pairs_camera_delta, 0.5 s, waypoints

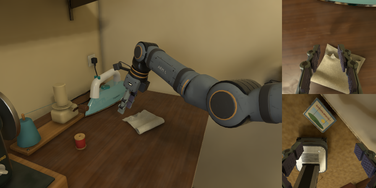R 587 109 836, -1 92 40, 93 -14 34, 106. L -58 46 751, -34 78 53, 48 -35 81, 40. Camera 406, 1 -92 -40

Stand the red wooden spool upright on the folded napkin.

R: position x=+0 y=+0 z=+0 rotation rx=+0.0 ry=+0.0 rz=+0.0 | L: position x=-112 y=+44 z=-152 rotation rx=-3.0 ry=+7.4 rz=-2.0 grip=+22
